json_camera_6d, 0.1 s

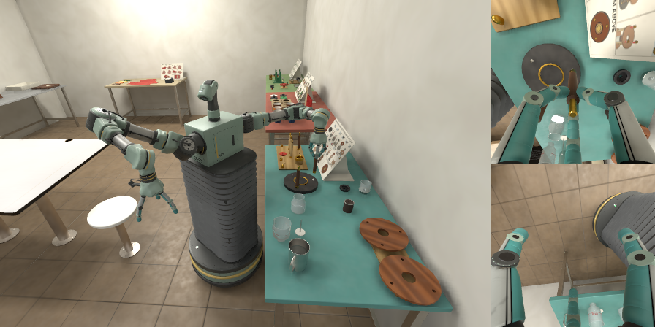R -371 189 989, 4 86 50, 68 -39 62, 142, tips 0 -82 147, 71 41 147, -71 41 147. L 418 -46 1380, 4 86 50, 96 -17 21, 13, tips 0 14 145, 13 -7 145, -13 -7 145. Base. Camera 867, -4 -86 -50
{"right": {"position": [-0.371, 0.189, 0.989], "rotation": [-0.728, -0.322, 0.605, 0.684, -0.390, 0.616], "gripper": 0.142, "thumb": [0.000, -0.082, 0.147], "index": [0.071, 0.041, 0.147], "middle": [-0.071, 0.041, 0.147]}, "left": {"position": [0.418, -0.046, 1.380], "rotation": [-0.264, -0.477, 0.838, 0.964, -0.169, 0.207], "gripper": 0.013, "thumb": [0.000, 0.014, 0.145], "index": [0.013, -0.007, 0.145], "middle": [-0.013, -0.007, 0.145]}, "base": [0.000, 0.000, 0.000]}

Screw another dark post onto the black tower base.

{"right": {"position": [-0.371, 0.189, 0.989], "rotation": [-0.728, -0.322, 0.605, 0.684, -0.391, 0.615], "gripper": 0.142, "thumb": [0.000, -0.082, 0.147], "index": [0.071, 0.041, 0.147], "middle": [-0.071, 0.041, 0.147]}, "left": {"position": [0.415, -0.026, 1.384], "rotation": [-0.379, -0.454, 0.806, 0.924, -0.226, 0.308], "gripper": 0.000, "thumb": [0.000, -0.007, 0.133], "index": [-0.012, 0.008, 0.127], "middle": [0.012, 0.009, 0.127]}, "base": [0.000, 0.000, 0.000]}
